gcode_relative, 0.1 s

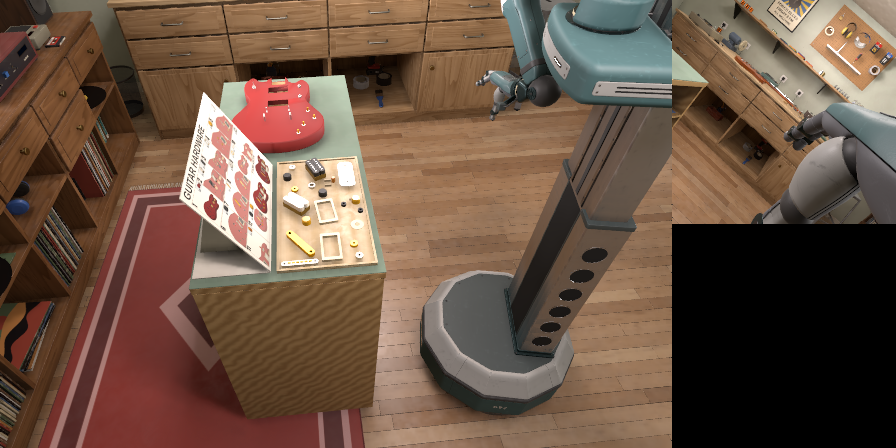R 188 -255 1023, 21 -42 -88, 31 -83 47, 96, tips 15 -12 123, 21 106 124, 4 106 125. Base. Camera 470 973 1728, 10 -69 -72, -99 -12 -2

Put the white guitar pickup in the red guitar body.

G91 G1 X3.3 Y-5.5 Z0.0
